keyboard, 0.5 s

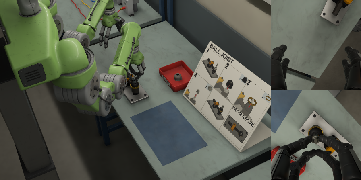R -93 1144 1371, 0 100 0, -92 0 38, 11, tips 18 -14 146, 18 14 146, -18 5 145, -18 -5 145. L -203 1079 1611, 0 100 0, -64 0 -77, 126, tips 18 74 146, 18 -74 146, -18 -74 147, -18 74 147. Base. Camera 1260, -5 67 74, 100 8 0

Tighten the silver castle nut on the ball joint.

R> d5 f1 s4 e21 x11
